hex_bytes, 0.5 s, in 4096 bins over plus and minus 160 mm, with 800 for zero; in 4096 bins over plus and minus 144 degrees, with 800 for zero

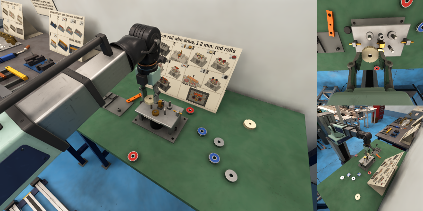R -43 394 425, 0 100 0, 85 0 -52, 45. Base. Camera 546, -2 72 69, 100 2 0

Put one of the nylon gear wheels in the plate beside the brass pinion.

8027FF8F7800800800A16800800800
